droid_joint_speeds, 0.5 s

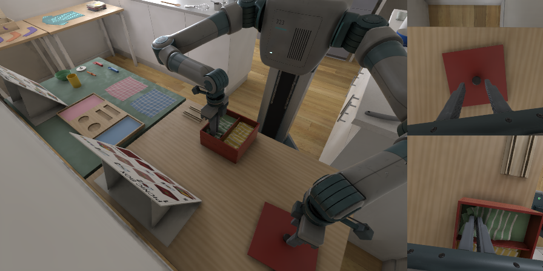R joints 77 30 -85 112 -101 93 -9, 534 -101 83, -1 -1 -100, -100 -1 1, 7. L joints 81 37 -84 68 -97 88 -51, 738 332 85, -1 0 -100, 99 16 -1, 50. Torso joints 665. Base. Camera 1027 232 722, -52 -42 -75, -60 80 -3

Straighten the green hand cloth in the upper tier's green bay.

[0.03, 0.00, 0.02, 0.02, 0.04, 0.02, 0.02, 0.86, 0.00, 0.00, 0.00, 0.00, 0.00, 0.00, 0.00, 0.61, 0.000, 0.000, 0.000, 0.000]
